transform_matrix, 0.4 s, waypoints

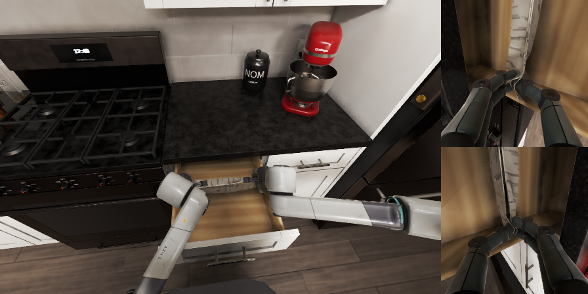R 509 -214 849, 55 3 -84, 84 -2 55, 0, tips 0 -8 145, 12 3 147, -12 6 147. L 511 65 850, 55 -5 -83, -84 -3 -55, 0, tips 0 7 145, 12 -4 147, -12 -4 147. Camera 113 -12 1484, 68 -9 -73, -12 -99 1
right matrix: 0.000 0.838 0.546 0.509 0.999 -0.020 0.031 -0.214 0.037 0.546 -0.837 0.849; gripper: 0.000; thumb: 0.000 -0.008 0.145; index: 0.012 0.003 0.147; middle: -0.012 0.006 0.147
left matrix: -0.001 -0.836 0.548 0.511 -0.998 -0.030 -0.047 0.065 0.056 -0.548 -0.835 0.850; gripper: 0.000; thumb: 0.000 0.007 0.145; index: 0.012 -0.004 0.147; middle: -0.012 -0.004 0.147

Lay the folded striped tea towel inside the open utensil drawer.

right matrix: 0.004 0.973 0.231 0.444 0.999 -0.012 0.031 -0.216 0.033 0.231 -0.972 0.791; thumb: 0.000 0.023 0.125; index: 0.012 -0.022 0.132; middle: -0.012 -0.020 0.132
left matrix: 0.002 -0.972 0.235 0.445 -0.998 -0.015 -0.053 0.066 0.055 -0.234 -0.971 0.791; thumb: 0.000 -0.024 0.126; index: 0.012 0.022 0.132; middle: -0.012 0.020 0.132
